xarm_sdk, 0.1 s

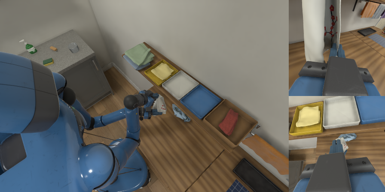R 508 -26 389, 78 5 -62, 7 -100 1, 2. L 519 -55 182, 77 -60 -22, -61 -79 0, 6. Base. Camera 205 -392 1138, 28 47 -84, 78 -62 -9
right.set_servo_cartesian([508.3, -26.1, 389.0, 179.4, -51.7, 4.5])
right.set_gripper_position(17)
left.set_servo_cartesian([519.1, -55.0, 181.9, 179.8, -77.1, -37.5])
left.set_gripper_position(55)
base.move(0.0, 0.0, 0.0)

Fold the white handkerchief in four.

right.set_servo_cartesian([508.3, -26.1, 389.1, 179.4, -51.7, 4.5])
right.set_gripper_position(0)
left.set_servo_cartesian([519.2, -55.0, 182.0, 179.9, -77.2, -37.6])
left.set_gripper_position(20)
base.move(0.0, -0.1, 0.0)
